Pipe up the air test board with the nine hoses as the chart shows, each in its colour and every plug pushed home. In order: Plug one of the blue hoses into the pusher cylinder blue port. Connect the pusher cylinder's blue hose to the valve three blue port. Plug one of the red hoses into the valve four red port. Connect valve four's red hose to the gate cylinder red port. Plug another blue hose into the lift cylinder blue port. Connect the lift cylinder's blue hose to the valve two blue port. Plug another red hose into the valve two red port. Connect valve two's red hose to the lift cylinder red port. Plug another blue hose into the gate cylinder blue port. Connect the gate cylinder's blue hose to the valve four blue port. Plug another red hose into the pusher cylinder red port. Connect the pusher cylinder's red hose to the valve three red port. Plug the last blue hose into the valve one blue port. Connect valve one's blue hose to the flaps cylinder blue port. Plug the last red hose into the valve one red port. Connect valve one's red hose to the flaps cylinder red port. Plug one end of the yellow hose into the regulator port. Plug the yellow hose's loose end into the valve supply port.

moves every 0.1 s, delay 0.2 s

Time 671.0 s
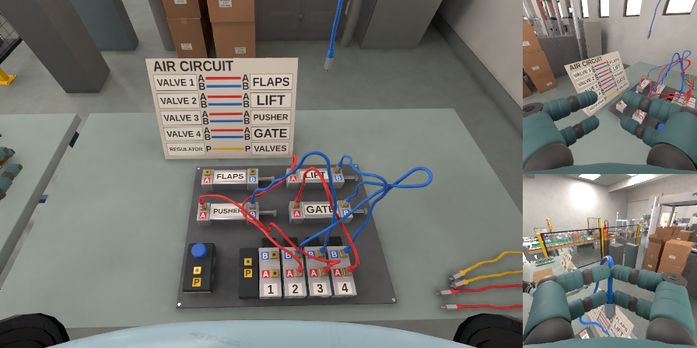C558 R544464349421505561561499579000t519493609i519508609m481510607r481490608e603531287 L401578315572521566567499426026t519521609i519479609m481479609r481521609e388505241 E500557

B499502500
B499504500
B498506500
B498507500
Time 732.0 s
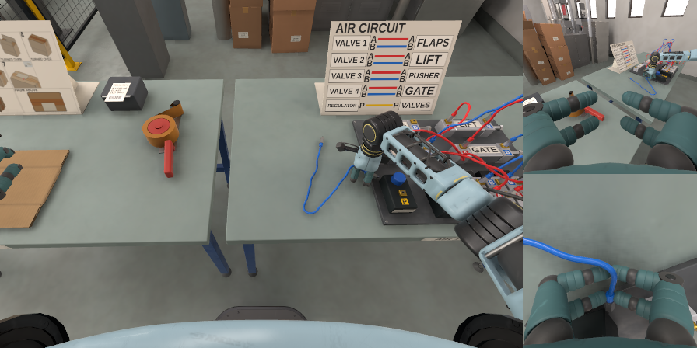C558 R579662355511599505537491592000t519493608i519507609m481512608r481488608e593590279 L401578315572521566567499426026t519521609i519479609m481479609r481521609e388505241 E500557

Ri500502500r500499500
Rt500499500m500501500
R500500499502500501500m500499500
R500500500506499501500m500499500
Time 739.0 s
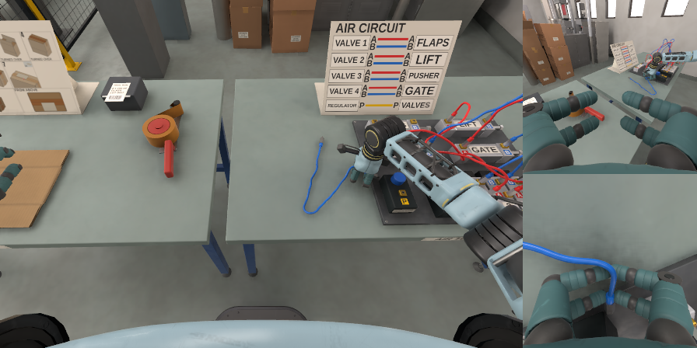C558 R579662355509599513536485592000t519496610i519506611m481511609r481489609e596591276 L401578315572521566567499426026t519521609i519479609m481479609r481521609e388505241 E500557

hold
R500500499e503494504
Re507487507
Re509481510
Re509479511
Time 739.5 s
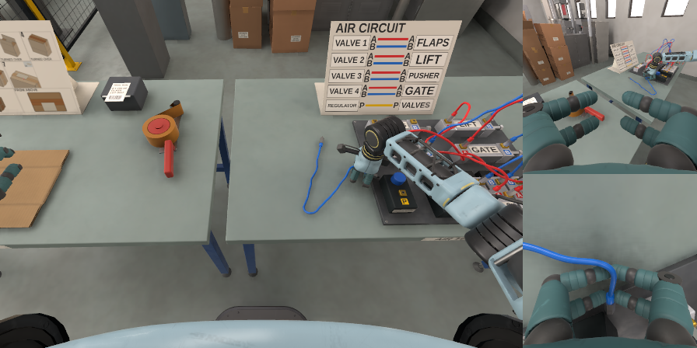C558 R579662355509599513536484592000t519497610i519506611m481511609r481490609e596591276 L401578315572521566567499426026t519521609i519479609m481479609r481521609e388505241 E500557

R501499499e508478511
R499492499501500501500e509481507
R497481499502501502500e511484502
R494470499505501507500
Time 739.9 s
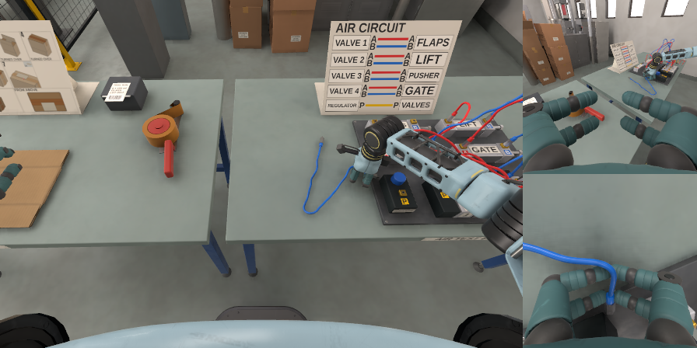C558 R579662355509599513536484592000t519497610i519506611m481511609r481490609e600584280 L401578315572521566567499426026t519521609i519479609m481479609r481521609e388505241 E500557

R491462499511501512500
R490457498516501517500
R488454497520501520500
R488452496522501522500
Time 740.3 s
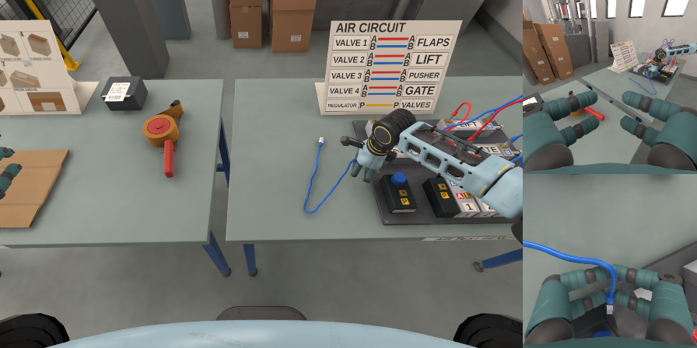C558 R576652355501598522539479590000t519497610i519506611m481511609r481490609e606579277 L401578315572521566567499426026t519521609i519479609m481479609r481521609e388505241 E500557

R487452495523501523500
R488451493524501523500
R488451492525501523500
R491450490526500524500
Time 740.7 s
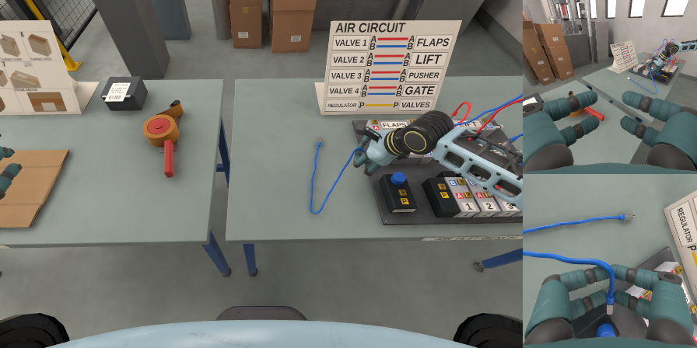C558 R571636355479586546547467582000t519497610i519506611m481511609r481490609e617573265 L401578315572521566567499426026t519521609i519479609m481479609r481521609e388505241 E500557

R495451488527500525500
R500458489525500523500
R502469490519500517500
R504478493514500512500
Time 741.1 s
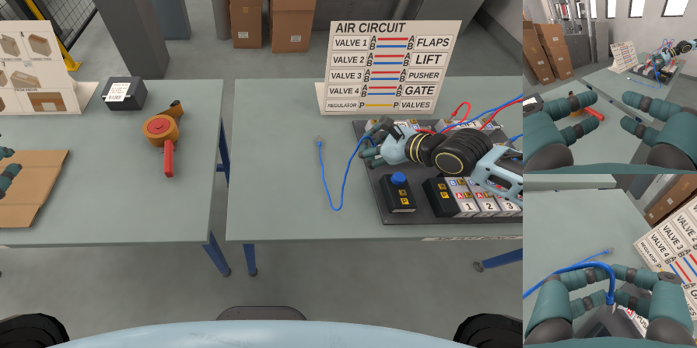C558 R568619353460560569558458570000t519497610i519506611m481511609r481490609e624564251 L401578315572521566567499426026t519521609i519479609m481479609r481521609e388505241 E500557

R503484494511500510500
R503486494510500509500e501501487 Le499500500
R502486493510500508500e501506486 Le500501500
R504486492511500508500e500508484
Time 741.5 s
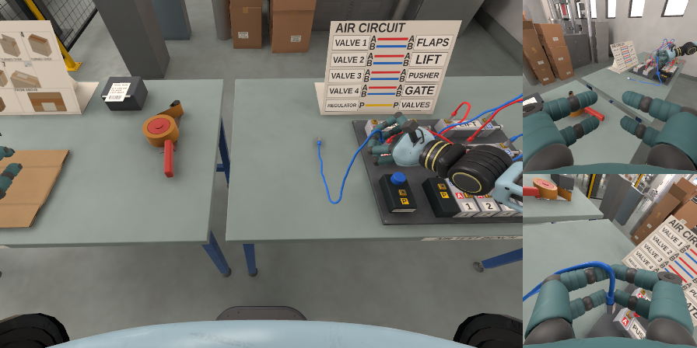C558 R569610351452540578565456562000t519497610i519506611m481511609r481490609e627558245 L401578315572521566567499426026t519521609i519479609m481479609r481521609e388505241 E500557

R510483490514501511500e500507481
R516480488518502514500e499511477
R521479486520503516500
R529480482523505518500
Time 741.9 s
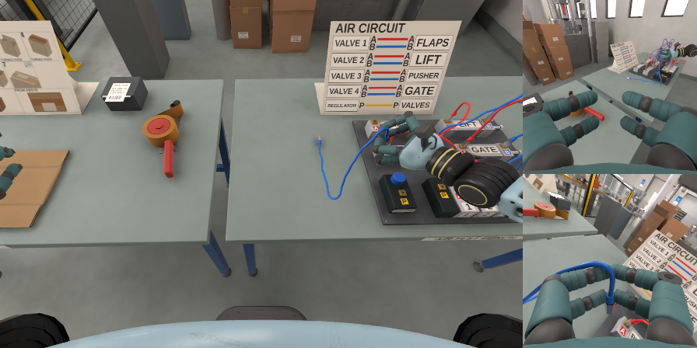C558 R571605348449524583570455556000t519497610i519506611m481511609r481490609e627559240 L401578315572521566567499426026t519521609i519479609m481479609r481521609e388505241 E500557

R536484478524507520500
R541492475523510519500
R542500474520512518500
R542508475515516515500
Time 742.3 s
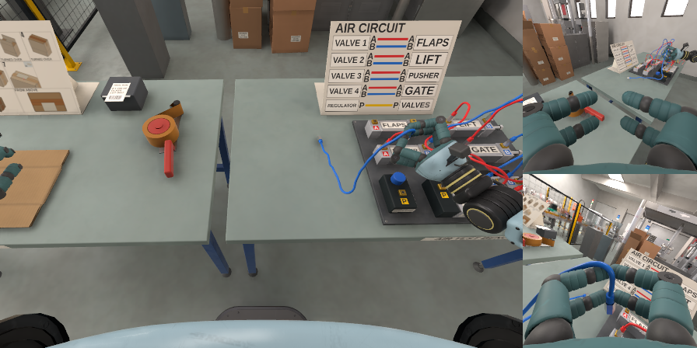C558 R581598343453491588582458540000t519497610i519506611m481511609r481490609e626565231 L401578315572521566567499426026t519521609i519479609m481479609r481521609e388505241 E500557

R540513476511519513500
R539518478505523511500
R539520481501527511500
R538522484497530512500e465535466
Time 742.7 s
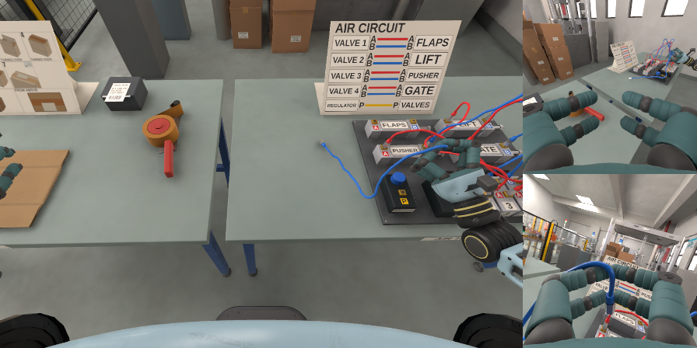C558 R596600334473469591593468517000t519497610i519506611m481511609r481490609e620575221 L401578315572521566567499426026t519521609i519479609m481479609r481521609e388505241 E500557

R538523486494533513500e457539467
R538525490490535514500e445546472
R538526493488537516500e430554480
R538528497487538518500e414560496
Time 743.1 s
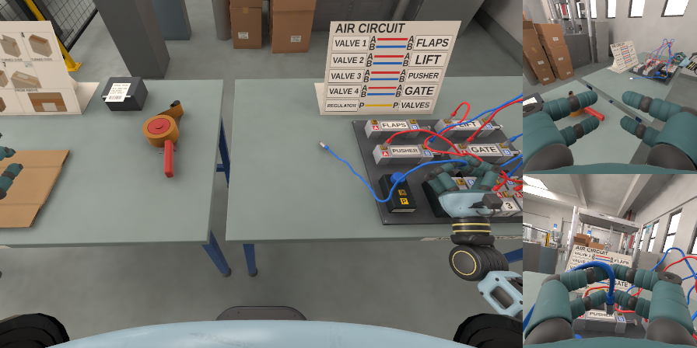C558 R610608329511471595597481483000t519497610i519506611m481511609r481490609e609587210 L401578315572521566567500426026t519521609i519479609m481479609r481521609e388505241 E500557

R536530502487538519500e407560518
R533531508487536520500e420550539
R530532514487534521500
R530531519489528519500
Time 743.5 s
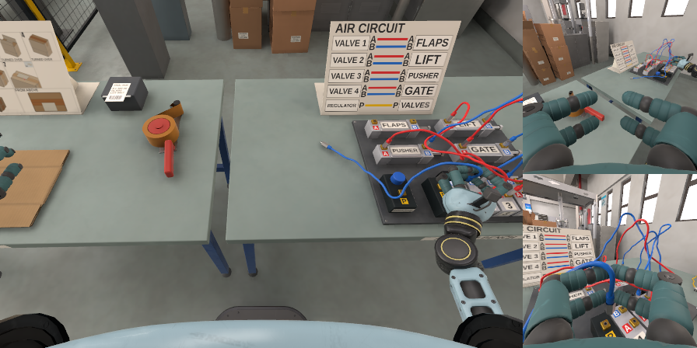C558 R626617328557491582582494443000t519497610i519506611m481511609r481490609e584606207 L401578315572521566567500426026t519521609i519479609m481479609r481521609e388505242 E500557

R531528523491521515500
R533521525494513510500
R533514526497507506500
R530507524
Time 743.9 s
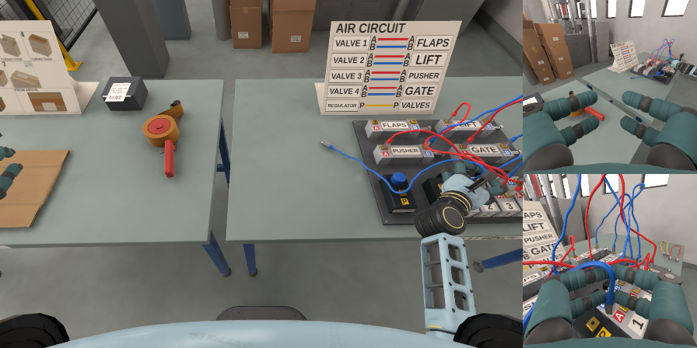C558 R638629332579513560560500420000t519497610i519506611m481511609r481490609e572616224 L401578315572521566567499426026t519521609i519479609m481479609r481521609e388505241 E500557

R525502521
R515499514
hold
hold
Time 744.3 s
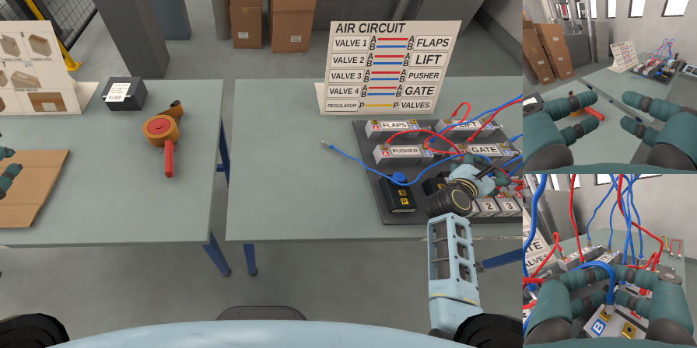C558 R649632339581517556557500418000t519497610i519506611m481511609r481490609e576616237 L401578315572521566567499426026t519521609i519479609m481479609r481521609e388505241 E500557

hold
hold
hold
R500503501499500500500
R498505502498500499500
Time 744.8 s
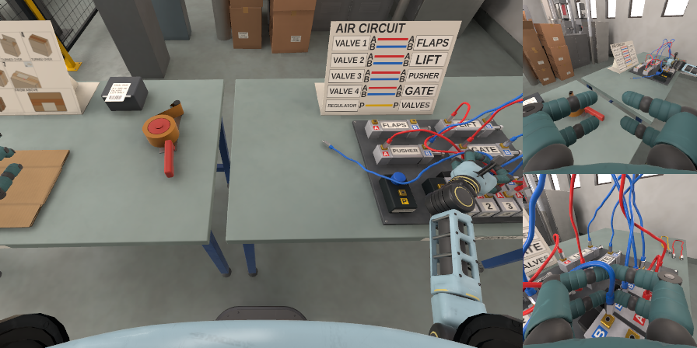C558 R649631341581517556557500418000t519497610i519506611m481511609r481490609e577615239 L401578315572521566567499426026t519521609i519479609m481479609r481521609e388505241 E500557

R497507502498500499500
R497508502498500499500
R498507501
R500506500
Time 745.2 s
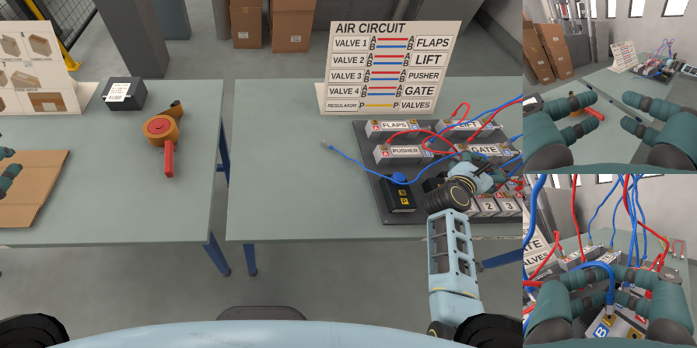C558 R648633341581517556557498418000t519497610i519506611m481511609r481490609e577615239 L401578315572521566567499426026t519521609i519479609m481479609r481521609e388505241 E500557

R500505499
R501505499500500500500
hold
hold
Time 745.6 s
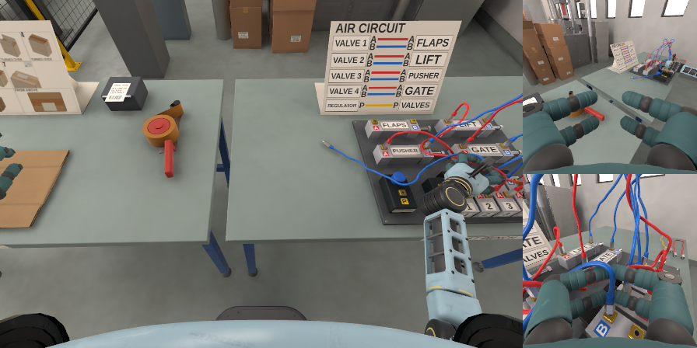C558 R648635342581517556557497418000t519497610i519506611m481511609r481490609e577615240 L401578315572521566567499426026t519521609i519479609m481479609r481521609e388505241 E500557

hold
R501501500
R500502499500500500500
R500504499
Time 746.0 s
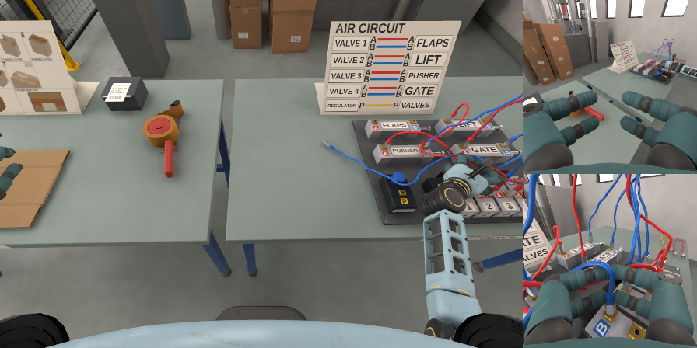C558 R648636342581517556557497418000t519497610i519506611m481511609r481490609e577615240 L401578315572521566567499426026t519521609i519479609m481479609r481521609e388505241 E500557

R499505498
R500506498
R500507499
R501509499
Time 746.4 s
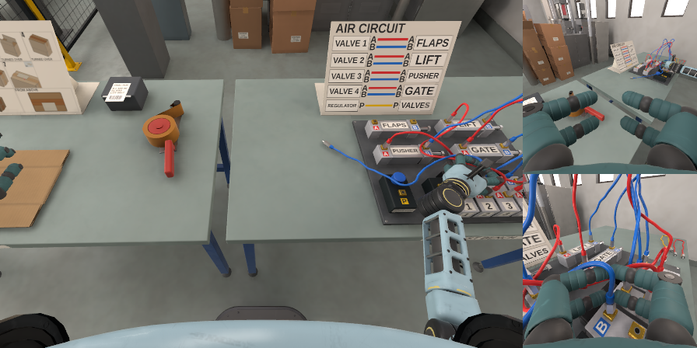C558 R648636342581517556557496418000t519497610i519506611m481511609r481490609e577616240 L401578315572521566567499426026t519521609i519479609m481479609r481521609e388505242 E500557

R501510500
R501510500
R502510500
hold
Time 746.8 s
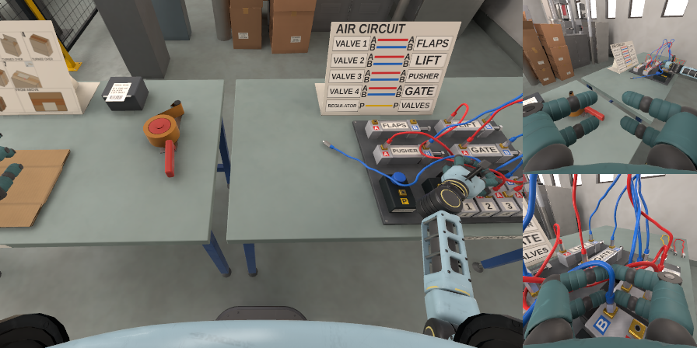C557 R648637342581517556557497418000t519497610i519506611m481511609r481490609e577616241 L401578315572521566567499426026t519521609i519479609m481479609r481521609e389505242 E500557

hold
R502509500500500500500
hold
hold
hold
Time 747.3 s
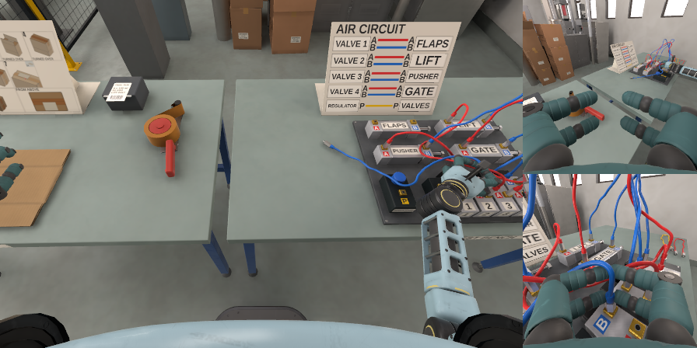C557 R648638342581517556558496418000t519497610i519506611m481511609r481490609e578616242 L402578315572521566567499426026t519521609i519479609m481479609r481521609e389505242 E500557

hold
R502510500
R502511500501500501500
R502513500
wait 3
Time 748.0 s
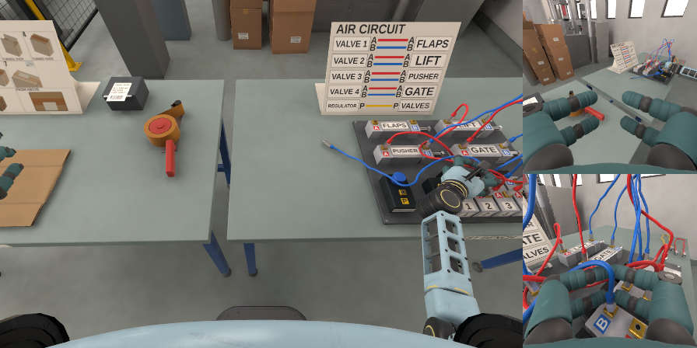C557 R649638343581517557558497418000t519497610i519506611m481511609r481490609e578616242 L402578315572520566567499426026t519521609i519479609m481479609r481521609e390505242 E500557

hold
hold
R502510500
R502507500
R503505500
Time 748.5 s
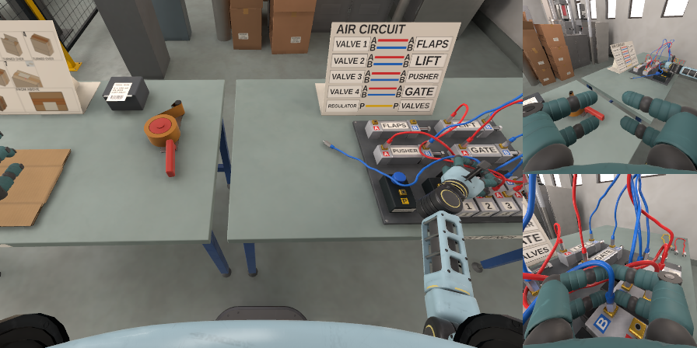C557 R649638343581517557558497418000t519497610i519506611m481511609r481490609e578616242 L402578315572520566567500426026t519521609i519479609m481479609r481521609e390505242 E500557

R503503500
R503503500
R503504500
R503506500
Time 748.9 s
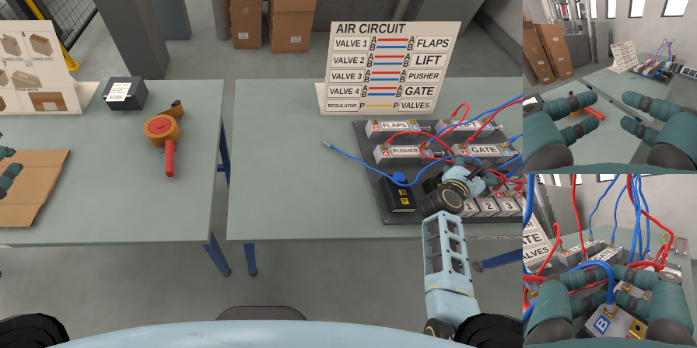C558 R648638342581518557558497418000t519497610i519506611m481511609r481490609e577616241 L401578315572521566567500426026t519521609i519479609m481479609r481521609e389505242 E500557

R502507499
R502509499
R502510499
R502511500
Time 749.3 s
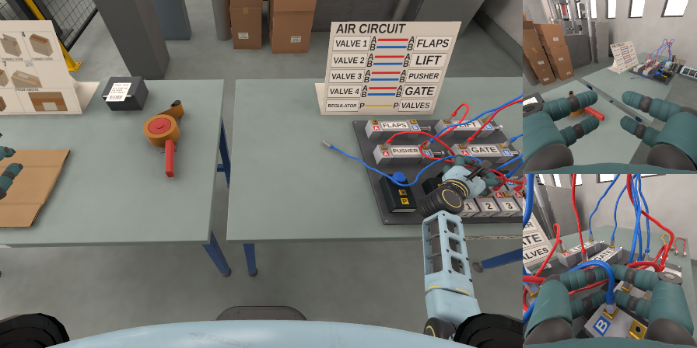C558 R649638342581517557558497418000t519497610i519506611m481511609r481490609e577616241 L401578315572521566567499426026t519521609i519479609m481479609r481521609e389505242 E500557

R502510500
hold
R501510499
hold
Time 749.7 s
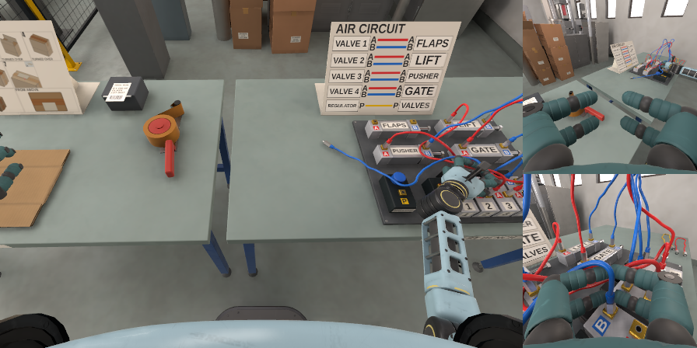C557 R649639342581517557558498418000t519497610i519506611m481511609r481490609e577616242 L401578315572521566567499426026t519521609i519479609m481479609r481521609e389505242 E500557

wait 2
R501504500t500508493i500487488m500487490r500513490 L508498506505499504500
R501500500t500498497i500497493m500496495r500504495 L513497512509498508500
R501499500t500487499i500510497m500506499r500493499 L517497516513497512500
Rt500484500i500515499m500510500r500489500 L519497517515496514500
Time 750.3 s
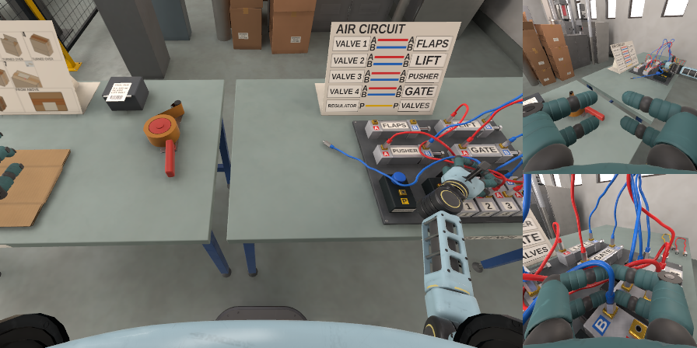C557 R649639342581517557558498418000t519497610i519506611m481511609r481490609e578616242 L402578316572520566568501426026t519521609i519479609m481479609r481521609e389505242 E500557

Rt500484501i500516501m500510501r500489501 L521498518517494518500
R499498499t500489500i500513501r500493501 L523499520519492521500
R495498496t500492500i500510501m500502500r500498500 L525501521519490523500
R491497493 L527504522518489524500
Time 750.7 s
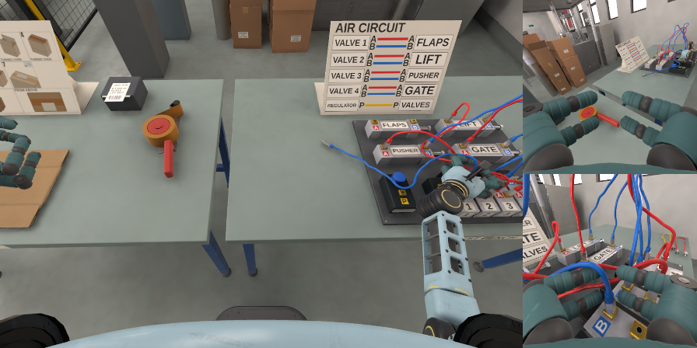C558 R648638342581518556558497418020t519481609i519517608m481519609r481481609e576616240 L407577321566519573569524432026t519521609i519479609m481479609r481521609e387506237 E500557

R489497491 L526507523515488524500
R487495490t500499500 L525510523512488524500e480535492
R481491487500500499500t500500501i500500501 L523512521508490524500e482533501
R474487483501500499500i500497500 L522513519504492523500
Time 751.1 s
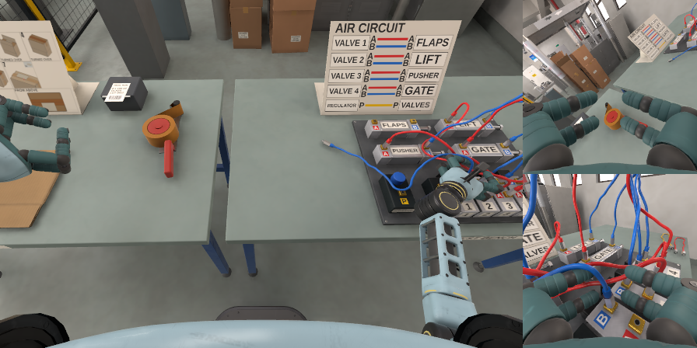C558 R646638340581517556558497418033t519475609i519524608m481522609r481478609e574616238 L415578330550517585565557450026t519521609i519479609m481479609r481521609e383513231 E500557

R470480480502500499500t500502500 L521513517500495522500
R468474478503500498500i500497500 L519514514496497521500
R469467478504499497500t500503498 L516514510492501521500
R473467476505499497500 L515514507489505521500
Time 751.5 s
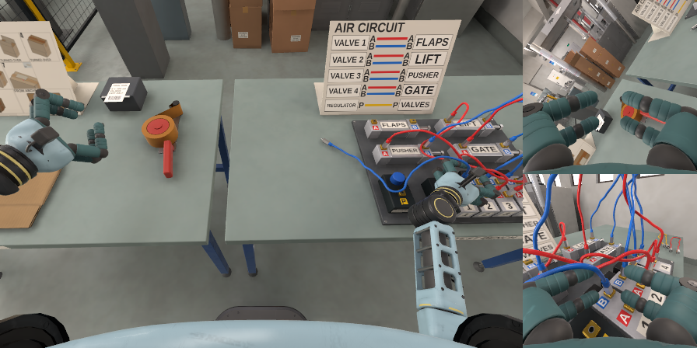C558 R638636335581517556558497418032t519475611i519523609m481521609r481479609e569617231 L423582338536522591551577461026t519521609i519479609m481479609r481521609e377522233 E500557

R483468475505500497500 L517512506487508521500
R492471473505501497500t500501500 L520512506486510521500e533454540
R499473469504502497500 L521512504483514520500e539454537
R504475466504503497500e498492471 L520512502480518520500e540460533
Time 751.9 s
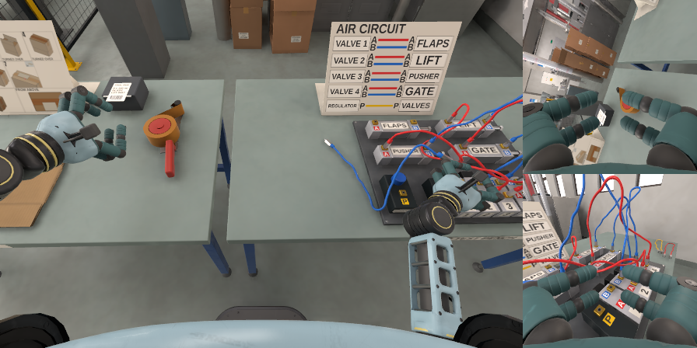C558 R630624328581512558558500419027t518478609i519521609m481521609r481479609e566616223 L429587342531540586529582451026t519521609i519479609m481479609r481521609e382516244 E500557

R508476463503504496500 L518511501479520519500e535471528
R512478463503504496500 L515511500478521519500e527483527
R517481464502504497500 L514512501478521518500e514497526
R522484465501504497500 L511513503477521519500e503511528
